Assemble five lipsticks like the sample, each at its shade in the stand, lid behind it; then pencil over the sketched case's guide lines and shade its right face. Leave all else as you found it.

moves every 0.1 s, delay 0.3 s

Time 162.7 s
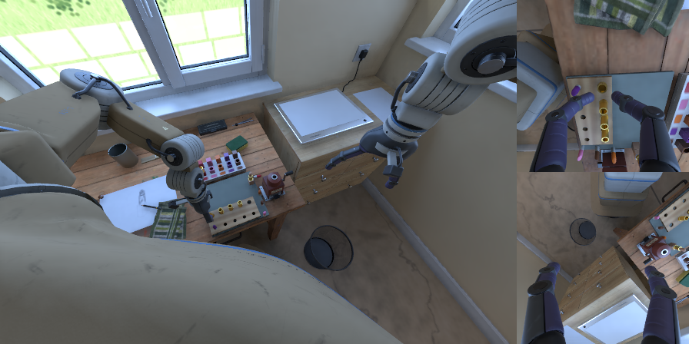C558 R566593306500600500408500538126t500426646i500574647e600514268 L457651303500600500465500593025t500521646i500479646e417555327

L493500496506500485500
L495501499505500490500t500499500
L499501501t500499500
L502502500t500496499i500506498
L502502499t500499500i500501500
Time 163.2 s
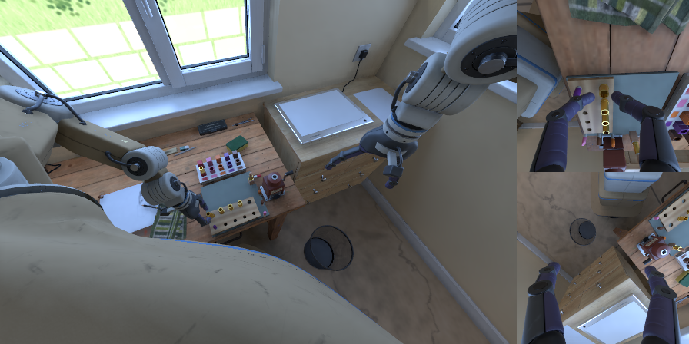C558 R566593306500600500408500538126t500426646i500574647e600514268 L455652302521597508464500593024t500521646i500480646e395556315

L501502498i500499500
L501502498i500498501
L501502499
L502502500
L502502499
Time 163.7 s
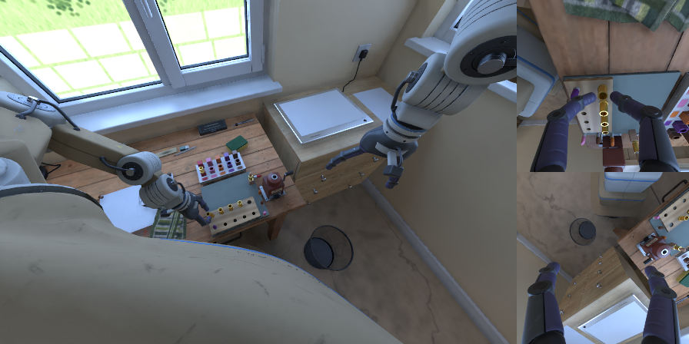C558 R566593306500600500408500538126t500426646i500574647e600514268 L455654302523597509465500594020t500519646i500482646e391557312

L502502498
hold
hold
L500499499
hold
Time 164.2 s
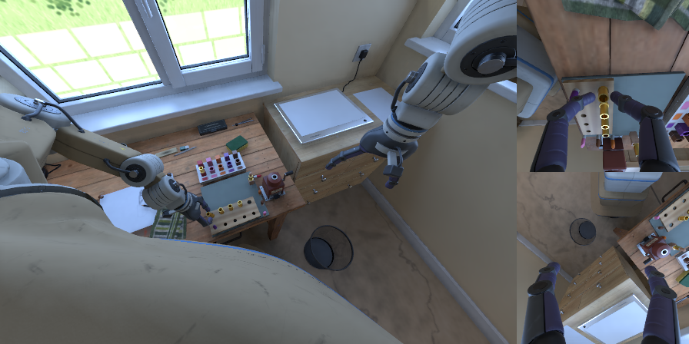C558 R566593306500600500408500538126t500426646i500574647e600514268 L456656302524597509464500593022t500519646i500481647e392558312

hold
hold
L499499500
hold
hold
L500498499
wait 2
L500499499
Lt500496500i500505500
hold
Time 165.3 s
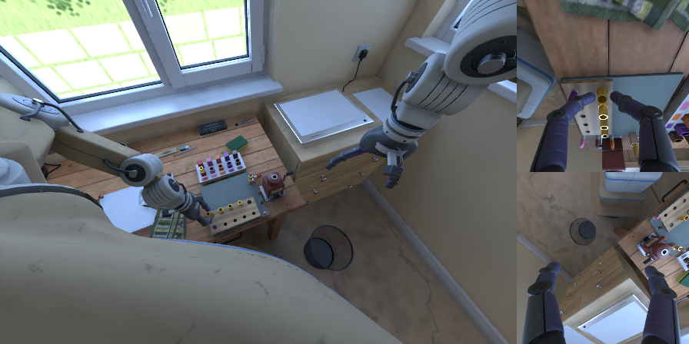C558 R566593306500600500408500538126t500426646i500574647e600514268 L455656303524597509465500593022t500519646i500481647e392558312

Lt500496500i500505500
Lt500496500i500505500
Lt500496500i500505500
Lt500496500i500505500
Lt500496500i500505500
Lt500496500i500505500
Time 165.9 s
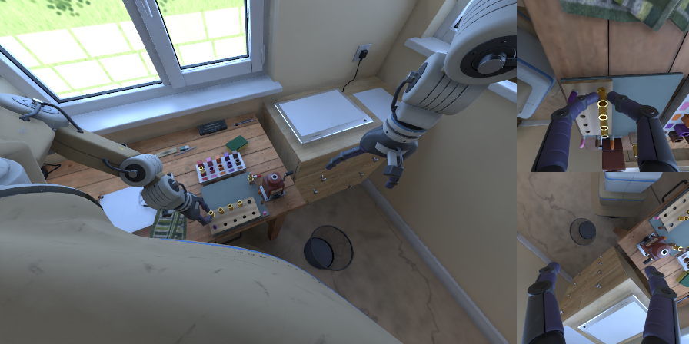C558 R566593306500600500408500538126t500426646i500574647e600514268 L455656303524597509464500593010t500514646i500487647e392558312

Lt500496500i500505500
Lt500496500i500504500
Lt500499499i500503498
Lt500498498i500505497
hold
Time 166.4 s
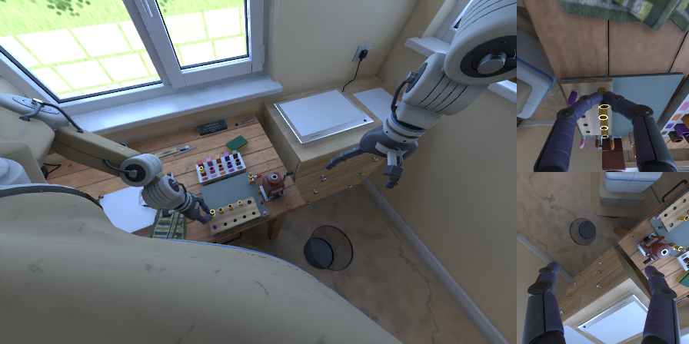C558 R566593306500600500408500538126t500426646i500574647e600514268 L455656303524597509465500593000t500508646i500493647e392558312

Lt500498499
Lt500502500i500500499
Lt500508501i500492500
Lt500512501i500487501
Li500487501
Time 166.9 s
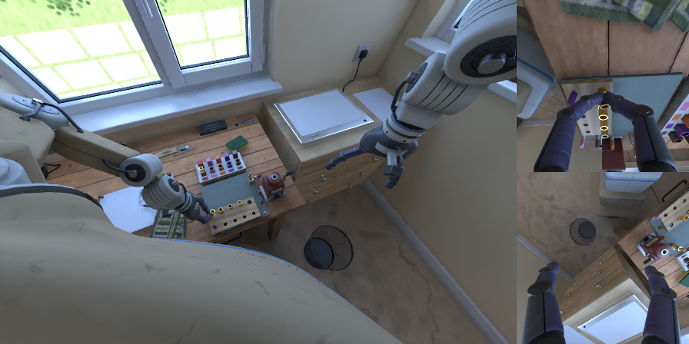C558 R566593306500600500408500538126t500426646i500574647e600514268 L455656303524597509465500593000t500508645i500494646e392558312

hold
Lt500502500
hold
hold
hold
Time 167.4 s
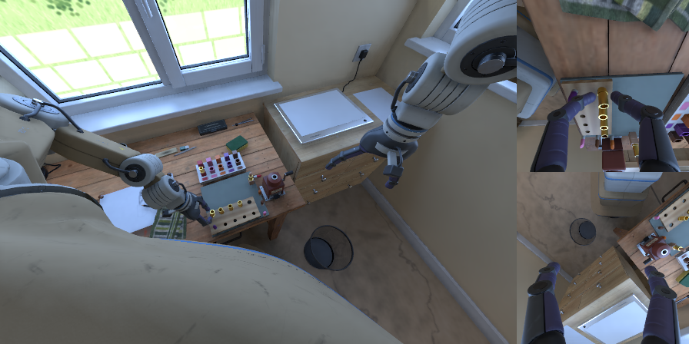C558 R566593306500600500408500538126t500426646i500574647e600514268 L455656303524597509465500593023t500520646i500481647e392558312

L500491498
L501483498
L507481501498500503500e519490518
L514486503496500507500
L519491507496500511500
L521497509496500514500
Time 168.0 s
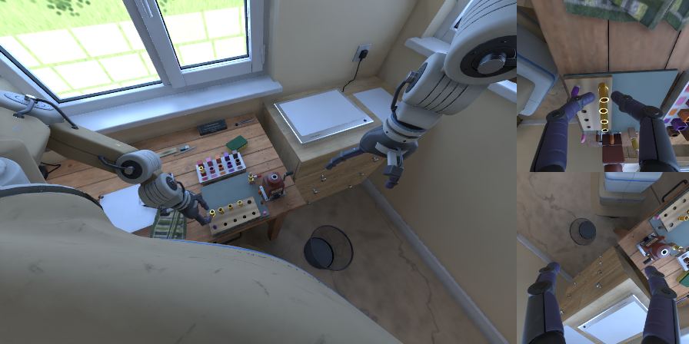C558 R566593306500600500408500538126t500426646i500574647e600514268 L455652302523597509464500593024t500520646i500480647e391556312

L520503509496500514500
L516507506496499511500
L509507502498499507500
L503504499
L501503498
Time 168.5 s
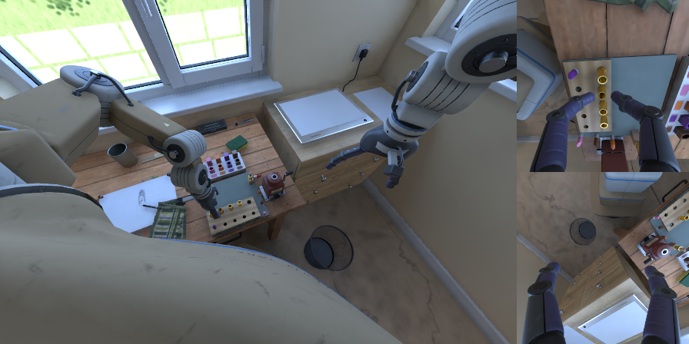C558 R566593306500600500408500538126t500426646i500574647e600513267 L463649306506600502465500594024t500520646i500480647e418553327

L501503499
L501503499
L500503498t500499500i500501500
L500503498
L500503499
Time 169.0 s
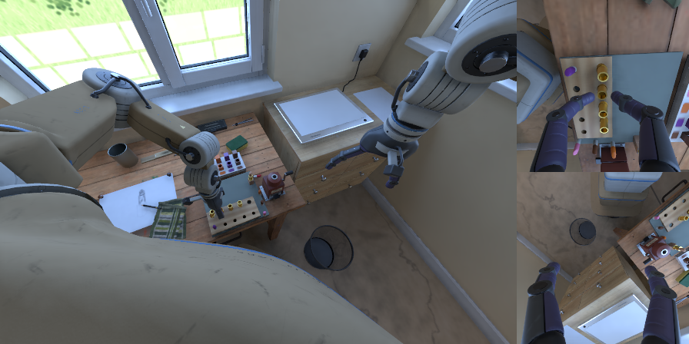C558 R566593306500600500408500538126t500426646i500574647e600513267 L466653307500600500464500593024t500520646i500480647e426555329

L500502499
L500502499
hold
hold
hold
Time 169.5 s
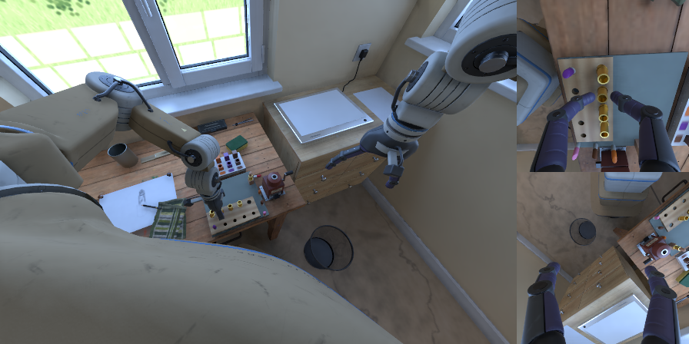C558 R566593306500600500408500538126t500426646i500574647e600513267 L466655306500600500464500593022t500519646i500481647e426557328

L501499499t500495500i500505500
hold
Lt500495500i500505500
Lt500495500i500506500
Lt500498499i500504498
Lt500495497i500509496
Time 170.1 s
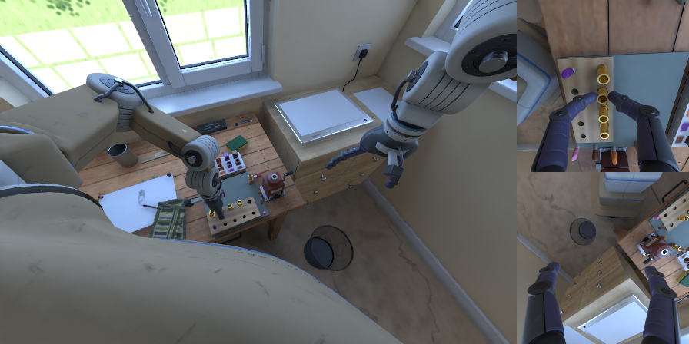C558 R566593306500600500408500538126t500426646i500574647e600513267 L466656306500600500464500593016t500516646i500484647e426557328

Lt500495497
Lt500493498i500509497
hold
hold
hold
Lt500490496i500515494
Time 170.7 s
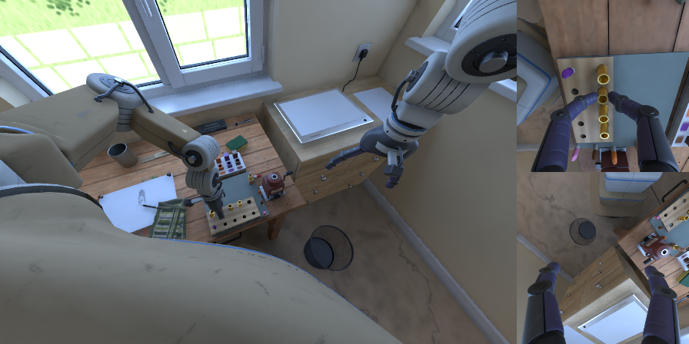C558 R566593306500600500408500538126t500426646i500574647e600513267 L466656306500600500464500593012t500515646i500486646e426557328

Lt500485493i500522490
Li500523489
Lt500485493i500523489
Lt500488495i500520491
Lt500492497i500513495
Lt500494498i500511496
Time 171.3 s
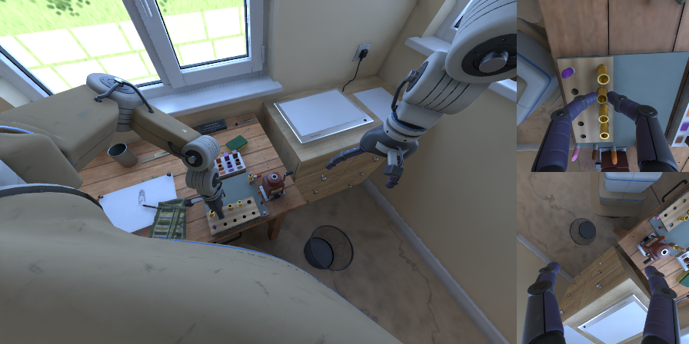C558 R566593306500600500408500538126t500426646i500574647e600513267 L466656306500600500464500593010t500513646i500486646e426557328

hold
L500498499i500510497
L500497498t500495498i500508497
L500496498i500507497
L500495499t500496499i500507498
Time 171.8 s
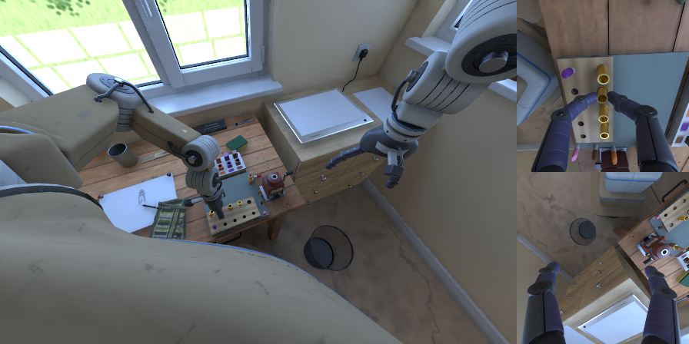C558 R566593306500600500408500538126t500426646i500574647e600513267 L466656306500600500464500593011t500514646i500486646e426557328

L500495499i500506498
L500496499
Lt500496498
hold
hold
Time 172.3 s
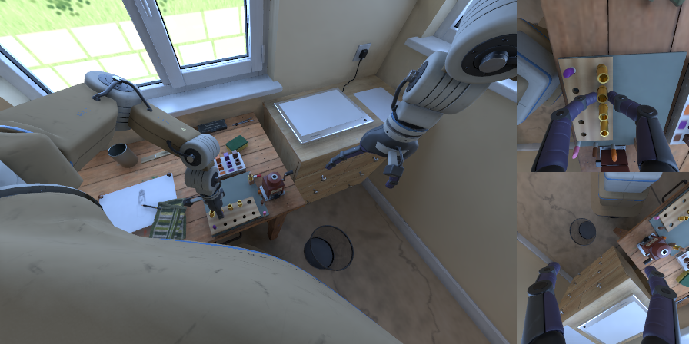C558 R566593306500600500408500538126t500426646i500574647e600513267 L466654306500600500464500593012t500514646i500485647e426556328

hold
hold
hold
hold
hold
